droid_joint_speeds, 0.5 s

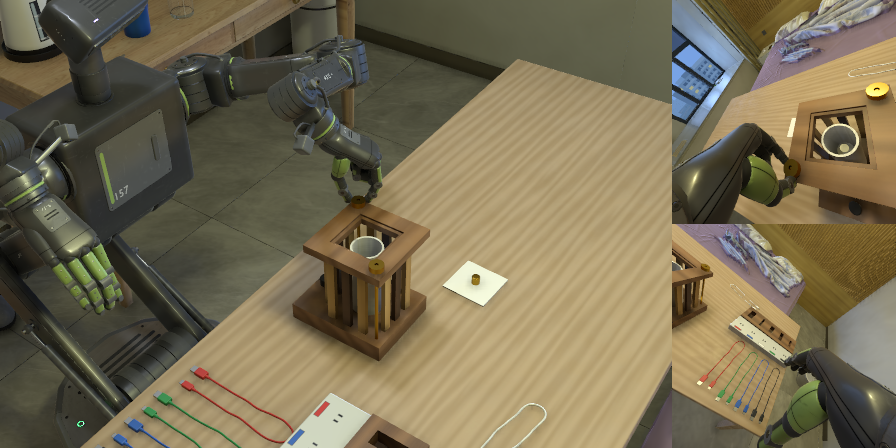R joints 7 116 31 116 -71 79 -143, 367 -326 307, 0 0 -100, 100 0 0, 96, tips 15 -12 123, 21 106 124, 4 106 125, -13 107 122, -28 104 102. L joints 102 30 -76 101 66 -116 96, 502 149 211, 0 0 -100, -80 -60 0, 9, tips 14 -30 124, 16 -63 125, 7 -45 63, -10 -43 56, -22 -42 50. Torso joints 250. Base. Camera 1195 -808 1128, -47 61 -64, 80 59 -3

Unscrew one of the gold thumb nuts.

[0.00, 0.00, 0.00, 0.00, 0.00, 0.00, 0.00, 0.00, 0.000, 0.000, 0.000, 0.000, 0.000, 0.000, 0.000, 0.000, 0.000, 0.000, 0.000, 0.000, 0.000, 0.000, 0.000, 0.43, -0.23, -0.64, -0.34, 0.54, 0.00, 0.80, 1.00, 0.000, 0.000, 0.000, 0.000, 0.000, 0.000, 0.000, 0.000, 0.000, 0.000, 0.000, 0.000, 0.000, 0.000, 0.000, 0.000, 0.000, 0.000, 0.000]
